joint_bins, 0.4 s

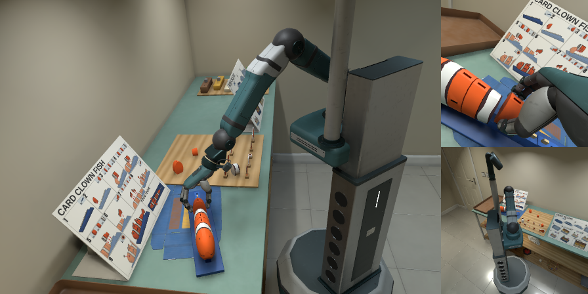R joints -89 44 97 -1 25, 45 647 925, -25 10 -96, 36 93 0, 38, tips 15 19 124, 24 72 125, 6 71 125. Torso joints 673. Base. Camera -724 915 1637, 77 -37 -52, -48 -87 -9

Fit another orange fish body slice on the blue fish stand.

126 131 125 130 128 60 128 128 128 128 128 128 128 128 128 128 128 128 128
